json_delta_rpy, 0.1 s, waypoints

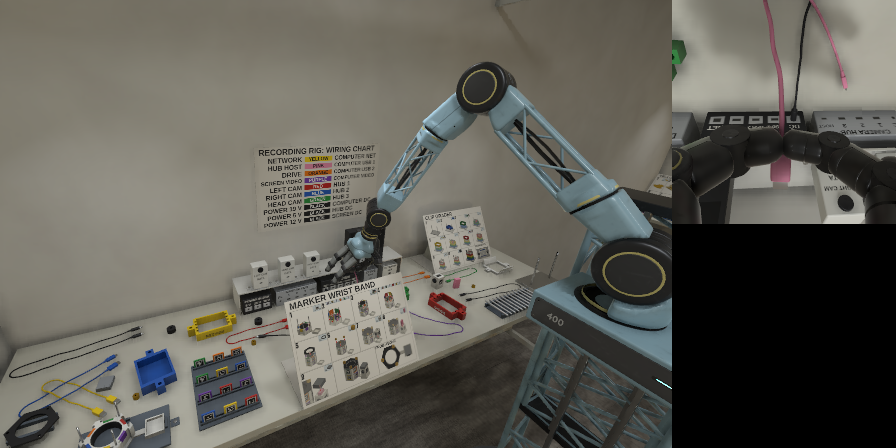R 313 -681 998, 8 -31 -95, 100 0 9, 0, tips 0 -12 158, 30 95 177, 0 8 161, -30 94 176. Base. Camera 896 219 1636, -44 -81 -39, -88 46 5

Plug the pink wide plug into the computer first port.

{"arm": {"position": {"x": -0.1, "y": -59.0, "z": -80.4}, "rotation": {"roll": 9.4, "pitch": 1.4, "yaw": 1.5}, "thumb": {"thumb_x": 0.0, "thumb_y": 9.4, "thumb_z": -5.6}, "index": {"index_x": 0.0, "index_y": -1.1, "index_z": -0.1}, "middle": {"middle_x": 0.0, "middle_y": -15.4, "middle_z": -10.1}, "ring": {"ring_x": 0.0, "ring_y": 0.5, "ring_z": 0.0}}, "base": {"forward": -0.2, "left": 0.0, "turn_left": 0.0}}
